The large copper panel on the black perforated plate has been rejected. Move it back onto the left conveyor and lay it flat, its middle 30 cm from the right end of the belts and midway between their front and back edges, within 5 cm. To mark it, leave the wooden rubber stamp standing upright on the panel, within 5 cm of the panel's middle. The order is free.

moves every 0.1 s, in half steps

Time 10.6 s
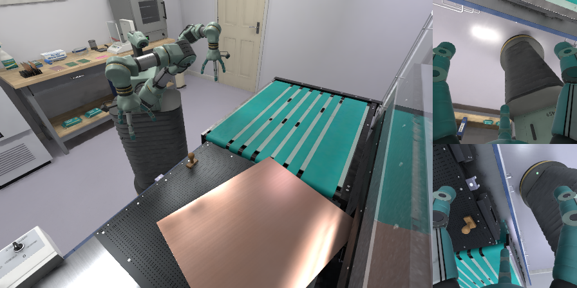C540 R412621427500600500486500599142t500418647i571541647m429541647e462562475 L495618563500600500514500401142t500582647i571459647m429459647e458573621

R498498502t500501500i499500500m501500500 L496498502
R504500502498498496500t500509500i492496500m508496500
R514502501495492492500t500512500i490494500m510494500
R526506500493486485500t500511500i491494500m509494500
R536508497490482481500t500508499i491495499m509495499
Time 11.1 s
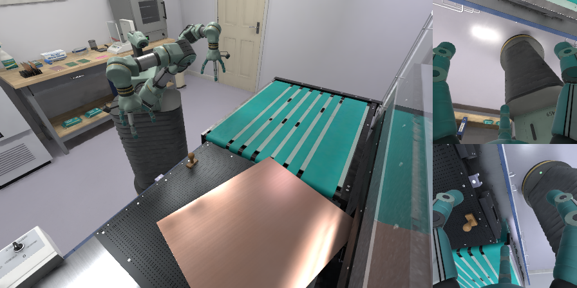C540 R414622427504600498482503598125t500429647i561535647m439535647e462562476 L495618563500600500514500401142t500582647i571459647m429459647e458573621

R546512496488478475500t500506500i491495500m509495500
R552512495486476473500t500505500i491495500m509495500
R556514495485474471500t500506500i490494500m510494500
R556514495483474469500t500507500i490494500m510494500
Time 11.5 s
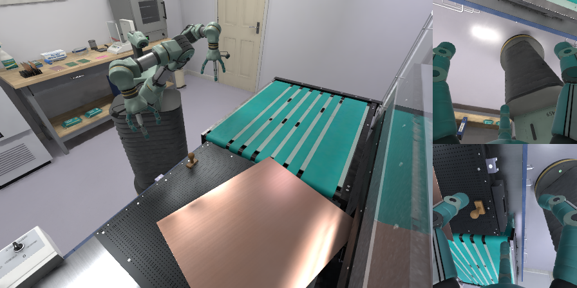C540 R424625426520598492470514594105t500437647i551529647m449529647e460558480 L495618563500600500514500401142t500582647i571459647m429459647e458573621

R554516495483472469500t500508500i490494500m510494500
R554516495483472469500t500508500i490494500m510494500
R554520495485472471500t500508500i491495500m509495500
R554522495485474471500t500508500i496498500m504498500
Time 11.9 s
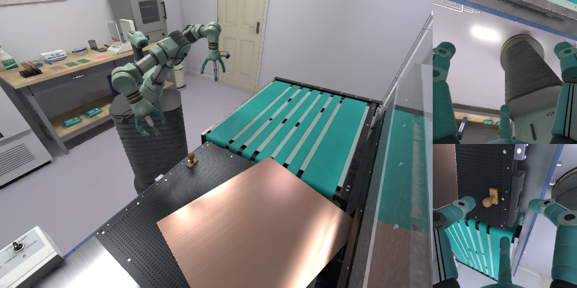C540 R435628424539591488458529586080t500446647i539523647m461523647e456555482 L495618563500600500514500401142t500582647i571459647m429459647e458573621

R552526495485474471500t500508500i496498500m504498500
R550530496485474469500t500506500i499500500m501499500
R546534496483474469500t500507499i487493497m513493497
R544538496483474469500t500503500i499499500m501499500
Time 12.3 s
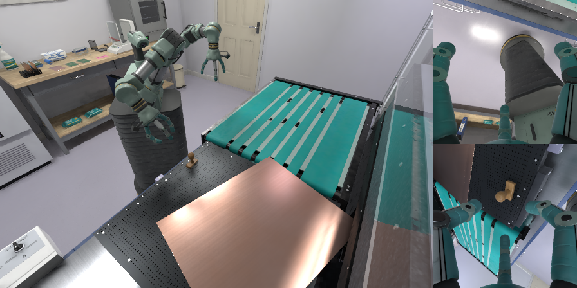C540 R445633423556582488451545575068t500455647i535520647m465520647e451552477 L495618563500600500514500401142t500582647i571459647m429459647e458573621

R540542496483474469500t500506499i494496499m506497499
R538544497485472471500t500502500i505503501m495503501
R534544499486474473500
R530540499488478475500
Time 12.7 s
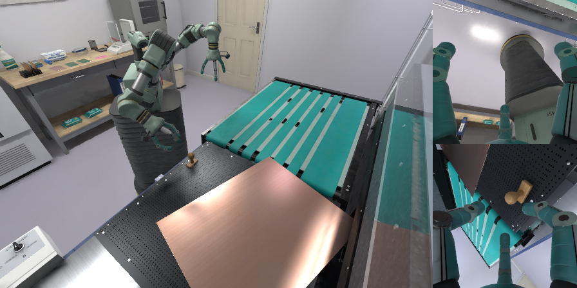C540 R453641422572569491449560562063t500459646i533520646m467519646e443552465 L495618563500600500514500401142t500582647i571459647m429459647e458573621

R522534502490482479500i502501500
R516526503492486483500 L498498502
R510514501493490489500
R504506502
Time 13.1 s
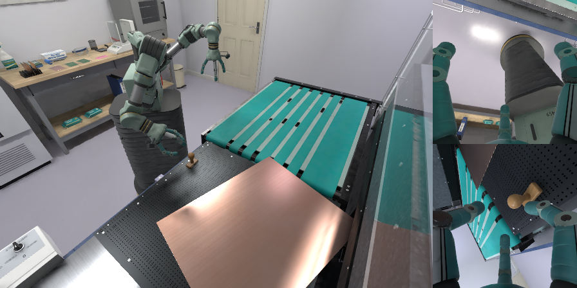C540 R457647422580560495451569554066t500459646i535521646m465520647e436553455 L495618563500600500515500401142t500582647i571459647m429459647e458573621

hold
hold
hold
hold
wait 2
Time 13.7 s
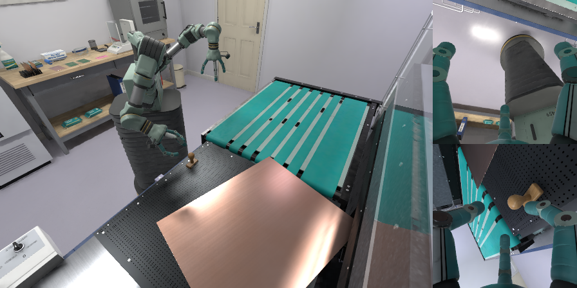C540 R457647422580560495451570553066t500459646i535521646m465520647e436554454 L495618563500600500514500401142t500582647i571459647m429459647e458573621

R494494501
hold
hold
R496496502
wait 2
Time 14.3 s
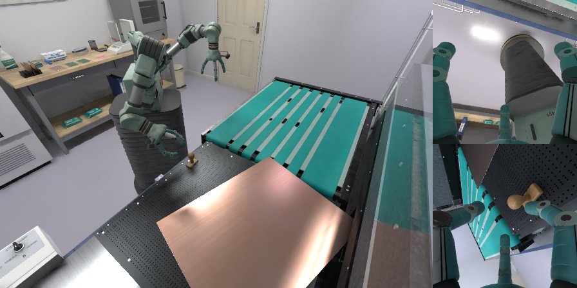C540 R457647422580560495451570553066t500459646i535521646m465520647e436553455 L495618563500600500514500401142t500582647i571459647m429459647e458573621

R506510501
R518526500t500504500i497498500m503498500
R530544499t500510500i492495500m504497500
R536552497i496497500
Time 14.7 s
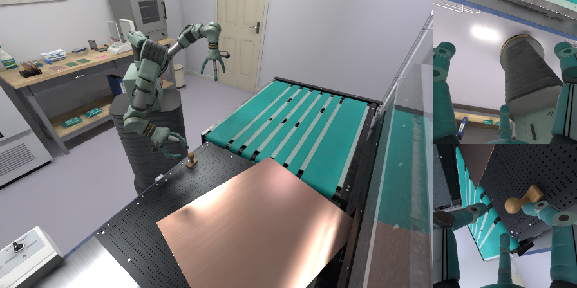C540 R460652422580560495451569553057t500465646i531518646m467519647e438556452 L495618563500600500514500401142t500582647i571459647m429459647e458573621

R534550497t500504500i496498500m504498500
R528542500t500503500i497498500m504498500
R520530502m504498500
R514520503i497498499m503498499
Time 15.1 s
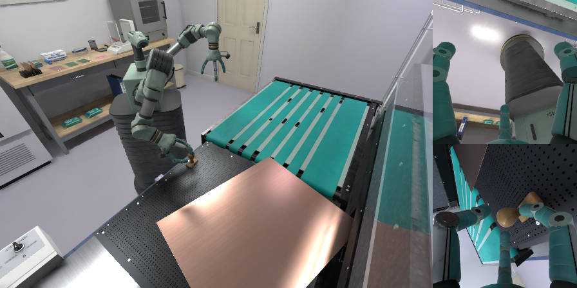C540 R466660421580560495451569553048t500469646i528516646m472516646e443563448 L495618563500600500514500401142t500582647i571459647m429459647e458573621

R508510501t500507498i492495497m508495497
Rt500501500i498499500m502499500
Rt500505499i494497499m506496499
Rt500501502i500500502m500500502
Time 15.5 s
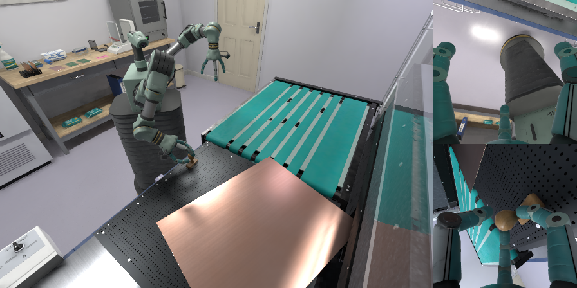C540 R467661421580560495451569553038t500473645i523513645m476513645e445564447 L495618563500600500514500401142t500582647i571459647m429459647e458573621

Rt500503501i498499501m502499501
Rt500503501i498499501m502499501
Rt500505500i496498500m504498500
Rt500505500i496498500m504498500
Rt500505500i496498500m504498500
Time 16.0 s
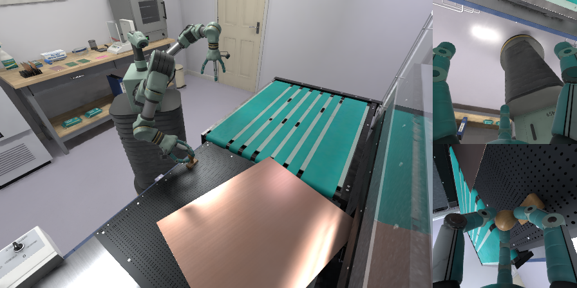C540 R467661421580560495451570553030t500478647i520512647m479512647e445564447 L495618563500600500514500401142t500582647i571459647m429459647e458573621

Rt500501500i499500500m501500500
Rt500505498i493496497m507496497
R498498502t500510495i487493493m513493493
Rt500513493i484490491m517490491
Rt500512494i484491492m516491492
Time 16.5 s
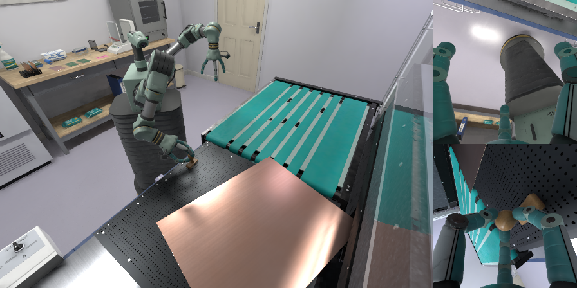C540 R467661421580560495451570553026t500480646i519510646m481511646e445564447 L495618563500600500514500401142t500582647i571459647m429459647e458573621

hold
Rt500511495
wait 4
R498496502
hold
hold
R500474500
R506452495
R524434476500504500500
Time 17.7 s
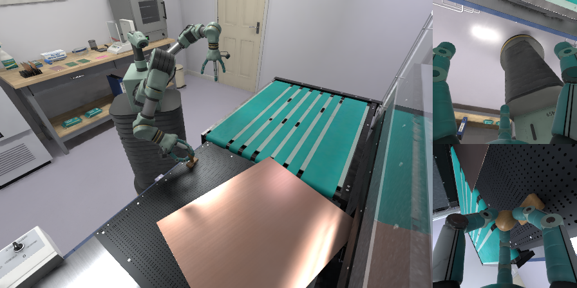C540 R467658421580560495451569553026t500480646i519510646m481511646e445562450 L495618563500600500514500401142t500582647i571459647m429459647e458573621

R544438456500510500500
R568456432500518500500
R585476418500526500500
R592490409500532500500
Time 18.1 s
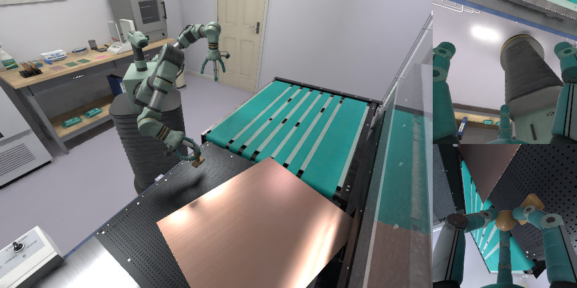C540 R477650410579560488456569557026t500480646i519510646m481511646e455563459 L495618563500600500515500401142t500582647i571459647m429459647e458573621

R592496407500534498500
R590496408500534498500
R590496408498534498500e577586529
R592494409498534498500
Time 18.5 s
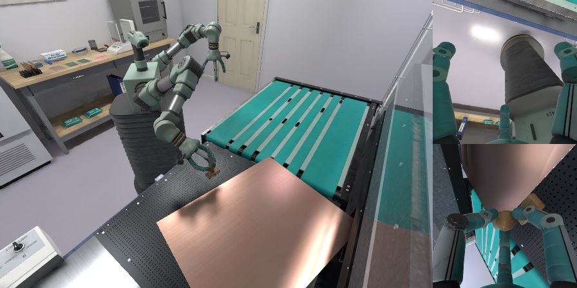C540 R494650393575561473468569565026t500480646i519510646m481511646e470577465 L495618563500600500514500401142t500582647i571459647m429459647e458573621

R592494409498534498500i484493492
R592496407500534498500
R592496405498534500500e538586497
R590496406498534500500e527580484
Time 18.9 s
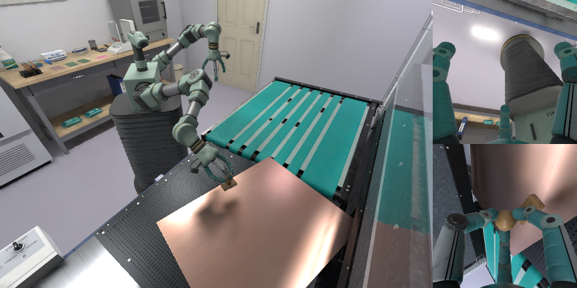C540 R511650377568561459481568570026t500480646i518511646m481511646e479592467 L495618563500600500514500401142t500582647i571459647m429459647e457573622

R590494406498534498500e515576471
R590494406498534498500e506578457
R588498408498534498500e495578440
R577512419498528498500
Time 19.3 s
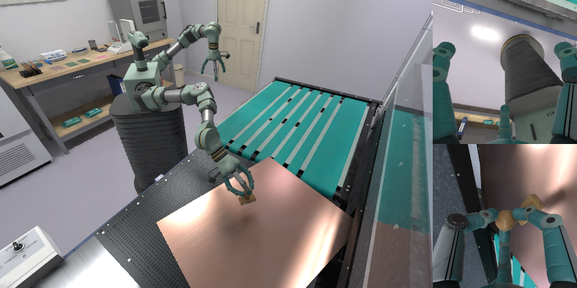C540 R527650360559561447495568573026t500480646i518511646m481511646e480605460 L495618563500600500514500401142t500582647i571459647m429459647e457573622

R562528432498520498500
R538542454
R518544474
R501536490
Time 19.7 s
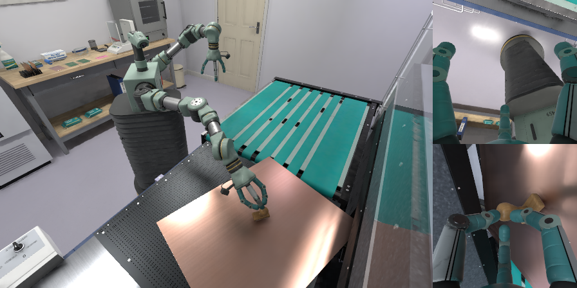C540 R537657350554561442501569573007t500488642i509507641m490506642e477616450 L495618563500600500514500401142t500582647i571459647m429459647e457573622

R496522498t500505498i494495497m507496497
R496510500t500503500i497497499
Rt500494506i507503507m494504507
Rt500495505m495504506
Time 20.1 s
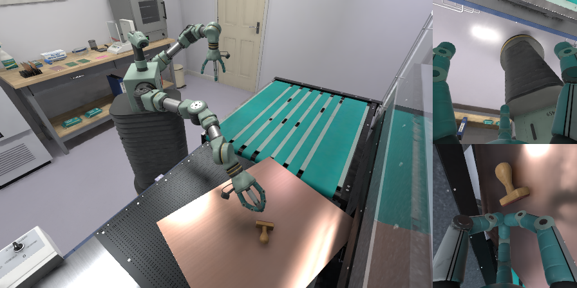C540 R537661349554560441502569572001t500490643i507504641m492503642e477619449 L495618563500600500514500401142t500582647i571459647m429459647e457573622

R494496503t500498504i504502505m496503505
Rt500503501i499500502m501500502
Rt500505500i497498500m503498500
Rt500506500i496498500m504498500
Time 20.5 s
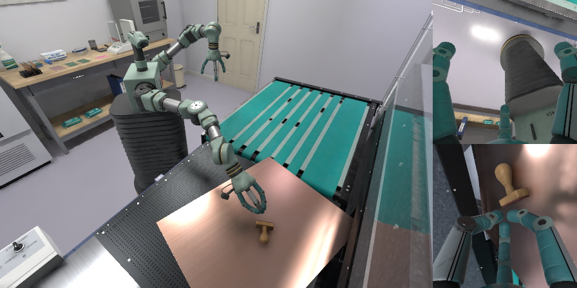C540 R537661349554560441502569572007t500489647i510506647m490506647e477619449 L495618563500600500514500401142t500582647i571459647m429459647e457573622

Rt500505500i496497500m505497500
Rt500501500i501500500m500501500
R494488505t500487500i509505500m491505500
R491478509t500478500i517510500m483510500
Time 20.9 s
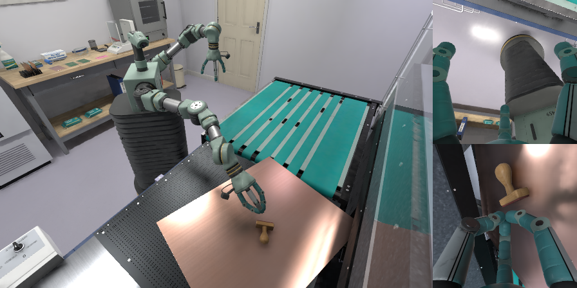C540 R537660349554560441502569572005t500490647i510505646m491506647e477619449 L495618563500600500514500401142t500582647i571459647m429459647e457573622

R492468519498498502500t500475500i522513500m477513500
R497462530497494506500t500473500i525514500m475514500
R506464542493492511500t500473500i525515500m475515500
R515470551493488513500t500472500i525515500m475515500
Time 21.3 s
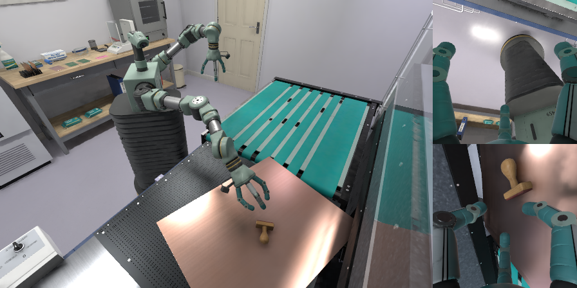C540 R537655353554561442498570571068t500457647i536521647m464521647e479614454 L495618563500600500514500401142t500582647i571459647m429459647e457573622

R523482556491488515500t500473499i525515499m475515499
R527490556491488515500t500472499i525514499m475514499
R531496557491488515500t500481500i520511499m480511499
R529498556491486515500
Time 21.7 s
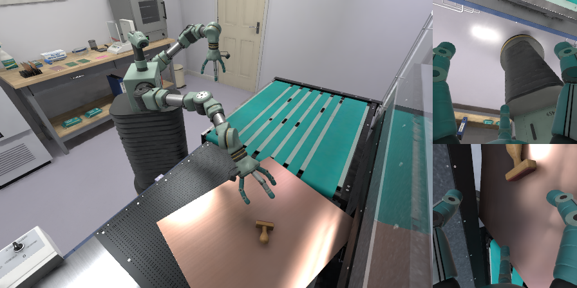C540 R542653363553562443486573567136t500423647i566538647m434538647e483613462 L495618563500600500514500401142t500582647i571459647m429459647e457573622

R529496556491486515500t500494500
R529496556491486515500t500495499
R531496557491488515500t500498499
R531498557491488515500
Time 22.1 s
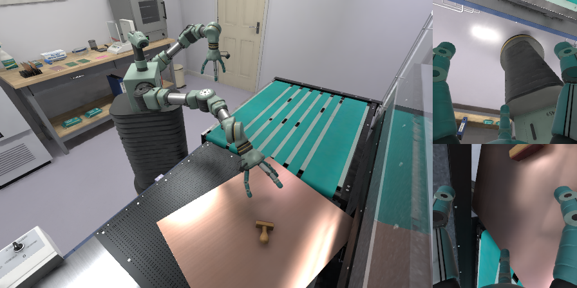C540 R548653372552564444474575561142t500417647i571541646m429541646e486614469 L495618563500600500514500401142t500582647i571459647m429459647e457573622

R531496555491488515500
R529496556489486515500
R529496556489486515500
R529498556491486515500
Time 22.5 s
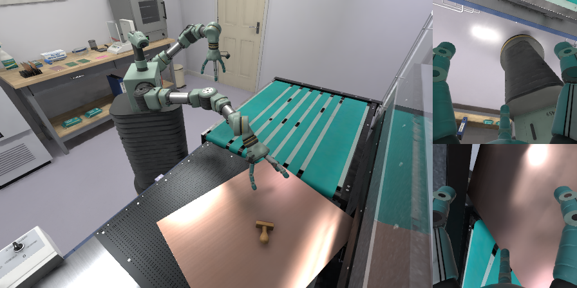C540 R554654382550566444462575554142t500418646i571541646m429541646e488615476 L495618563500600500514500401142t500582647i571459647m429459647e457573622

R531498555491486515500
R531496555491486515500
R531496557491486515500
R529496558491488515500
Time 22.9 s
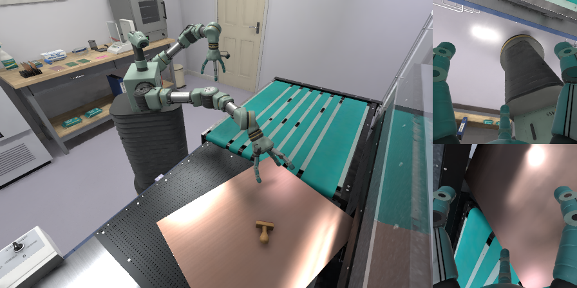C540 R560654391549567444451574546142t500418646i571541646m429541646e489616482 L495618563500600500514500401142t500582647i571459647m429459647e457573622

R529498558491488515500
R529498556491488515500
R531502555491488513500
R529506554493490511500
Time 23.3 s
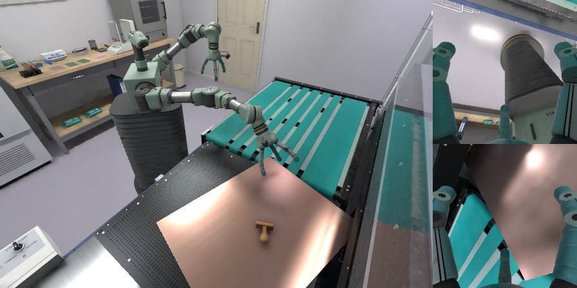C540 R565654401547569444441571538142t500418646i571541646m429541646e490618486 L495618563500600500514500401142t500582647i571459647m429459647e457573621

R526518548495492509500
R519528538
R512536527
R503534516
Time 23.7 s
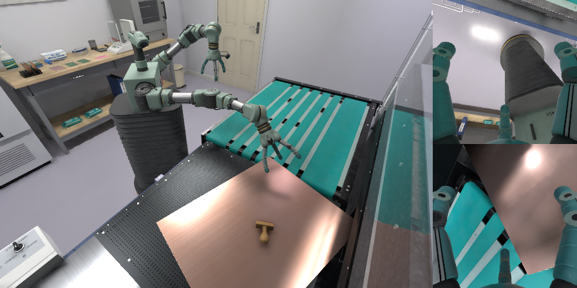C540 R570659408546569444437569535142t500418646i571541646m429541646e491622489 L495618563500600500514500401142t500582647i571459647m429459647e457573621

R499528508
R496520504
R496510504
hold
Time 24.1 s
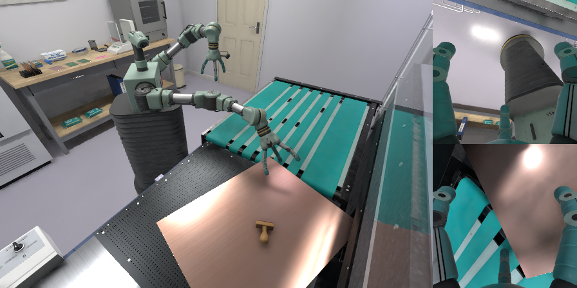C540 R570663409546569445437570535142t500418646i571541646m430540647e491625489 L495618563500600500514500401142t500582647i571459647m429459647e457573621

hold
Rm499503499
hold
Rm498503499
R492502497m498504499
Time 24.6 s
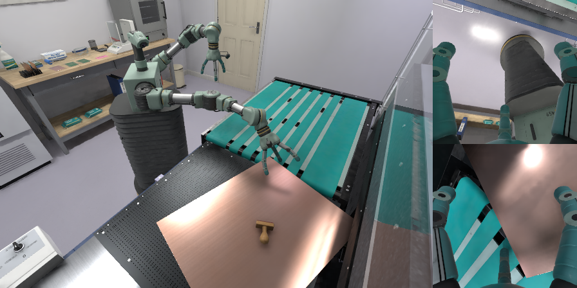C540 R570663409546570445437569535142t500418646i571541646m430539647e491625489 L495618563500600500514500401142t500582647i571459647m429459647e458573621

R483502489
R476502484498498500500m498505499e500492500
R470500483498496500500e501492506
R461500485e501488514
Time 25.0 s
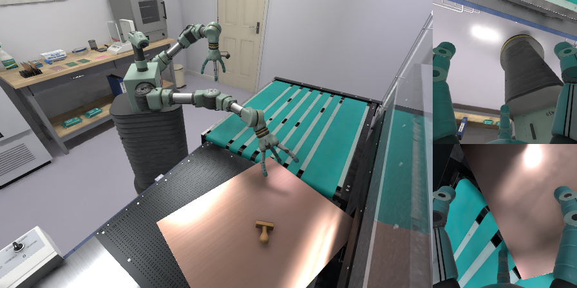C540 R568664407547570446438570535142t500418646i571541646m425538646e491623490 L495618563500600500515500401142t500582647i571459647m429459647e457573621

R449500492498494502500m503506500
R436502498498494502500m504506500
R420500501496492502500m506506501
R408498502496490502500m507506501
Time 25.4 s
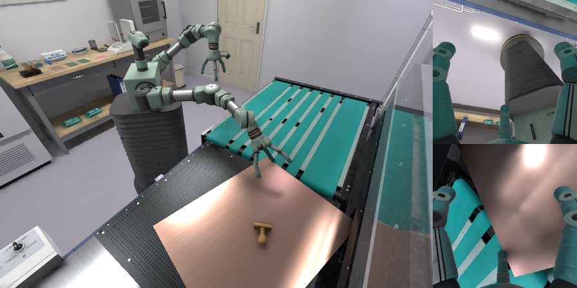C540 R559664406549569447437570533142t500418646i571541646m424538645e491619496 L495618563500600500514500401142t500582647i571459647m429459647e457573621

R404498503496490502500m507506501
R404498503498490504500m507507501
R408500504498490504500m506507500
R410500506498490502500m506507500e496476518
